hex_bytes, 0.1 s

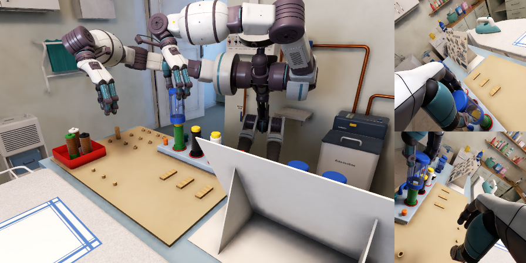R -330 248 843, 0 100 0, 63 0 -77, 55, tips 21 21 153, 30 96 155, 6 95 155. L -83 211 883, 0 100 0, -57 0 82, 47, tips 21 -24 153, 30 -91 155, 6 -91 155. Base. Camera 479, -1 38 92, 100 2 0

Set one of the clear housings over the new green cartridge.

8008008008008008008A38008008008008008008008008007F8800842800800800BB4800800800800800800800800800800800800
